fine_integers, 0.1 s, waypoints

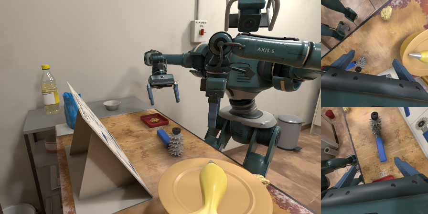R 377 -168 146, 23 52 -82, 92 -40 0, 110. L 480 152 190, 0 0 -100, 89 46 0, 110. Base. Camera 992 469 414, -64 -70 -32, -74 68 0
37682,-16779,14611,-22761,-14875,-7172,11000,48045,15166,19020,16299,26825,-41,11000,0,0,0

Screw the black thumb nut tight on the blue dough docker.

33980,-19059,17700,-23173,-15198,-6413,11000,47313,24637,19841,16225,26903,-37,10911,33,53,-6
